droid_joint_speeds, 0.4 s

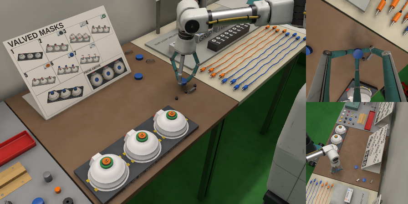R joints 67 57 -80 103 74 -83 -132, 563 -325 32, 1 0 -100, -100 3 -1, 28, tips 0 -17 198, 20 12 199, -18 11 199. Torso joints 382. Base. Camera 11 396 719, 53 -53 -67, -71 -71 0

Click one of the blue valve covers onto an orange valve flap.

[0.02, -0.17, 0.03, 0.42, -0.04, -0.21, 0.87, 0.92, 0.000, 0.000, 0.000, 0.000, 0.000, 0.000, 0.000, 0.000, 0.000, 0.001, 0.000, 0.000, 0.000]
